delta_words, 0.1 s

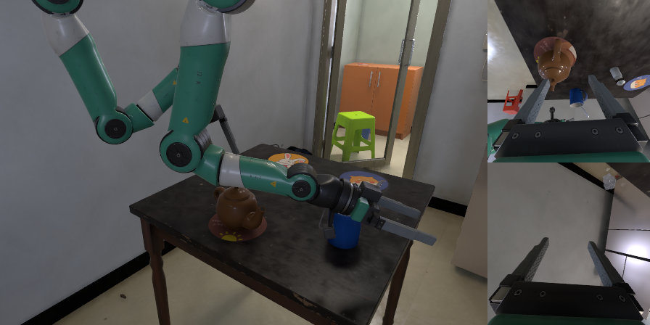R 339 358 532, 94 31 -16, 17 0 99, 80. L -49 329 826, 39 89 -24, 52 0 86, 80. Base. Camera 1245, 0 39 92, 100 0 0

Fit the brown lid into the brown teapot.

R right 0 L left 1 up 2 away 38 ccw 8 tipright 1 B500500500
